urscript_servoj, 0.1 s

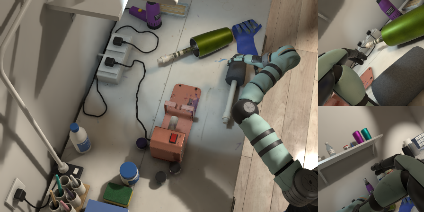R joints 29 119 20 144 13 -39 -155, 496 -116 308, 33 94 -5, 91 -30 29, 81, tips 13 -10 103, 18 89 104, 3 89 105. L joints 123 36 -81 83 109 -147 167, 686 82 94, 21 26 -94, -68 -66 -34, 81, tips 13 21 97, 18 -100 97, 3 -101 99. Torso joints 50. Camera -51 797 1566, 45 -20 -87, -50 -87 -5
servoj([0.5098, 2.0690, 0.3434, 2.5194, 0.2289, -0.6752, -2.6968]) # right
rq_move(0) # right
set_thumb([0.013, -0.010, 0.103]) # right
set_index([0.018, 0.089, 0.104]) # right
set_middle([0.003, 0.089, 0.105]) # right
servoj([2.1384, 0.6216, -1.4194, 1.4428, 1.8973, -2.5711, 2.9130]) # left
rq_move(0) # left
set_thumb([0.013, 0.021, 0.097]) # left
set_index([0.018, -0.100, 0.097]) # left
set_middle([0.003, -0.101, 0.099]) # left
set_torso([0.050])

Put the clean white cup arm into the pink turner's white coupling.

servoj([2.1340, 0.6206, -1.4164, 1.4387, 1.8876, -2.5672, 2.9067]) # left
set_index([0.018, -0.099, 0.098]) # left
set_middle([0.003, -0.100, 0.100]) # left
